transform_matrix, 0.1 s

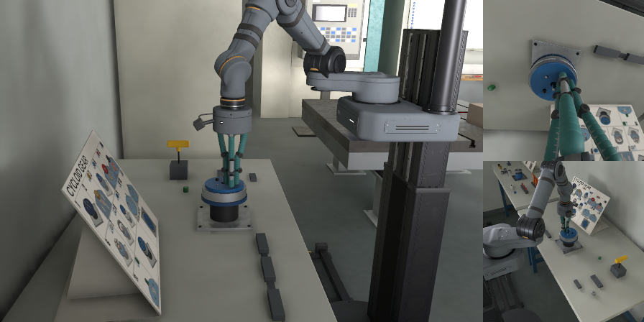R 502 196 122, 0 0 -100, -82 57 0, 13. Base. Camera 559 1329 532, -7 -95 -30, -100 7 2
matrix: -0.573 -0.819 0.002 0.502 -0.819 0.573 0.002 0.196 -0.003 0.000 -1.000 0.122; gripper: 0.013
base: 0.000 0.000 0.000

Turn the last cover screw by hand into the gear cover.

matrix: -0.251 -0.968 0.001 0.502 -0.968 0.251 0.003 0.195 -0.003 0.000 -1.000 0.122; gripper: 0.024
